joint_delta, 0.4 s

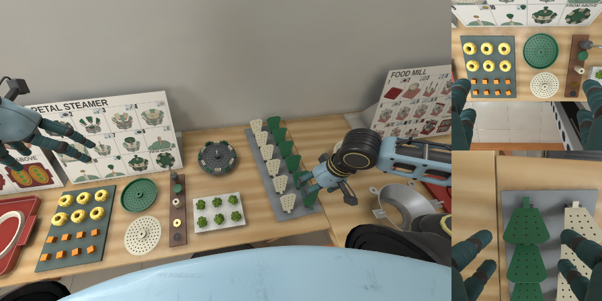R joints 48 97 -77 141 70 -69 -46, 278 -323 108, 0 -1 -100, -7 100 0, 70, tips 19 -44 131, 19 43 131, -19 43 131, -19 -43 131. L joints 102 82 -83 123 -78 105 -46, 368 322 322, 0 0 -100, 0 -100 0, 112, tips 19 66 131, 19 -66 131, -19 -66 131, -19 66 131. Torso joints 772. Base. Head -9 57. Camera 121 -11 639, 53 -8 -84, -15 -99 0

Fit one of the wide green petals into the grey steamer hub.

R484500485501474519509501t500500500i500501500m500501500r500499500 B500500500 E500500
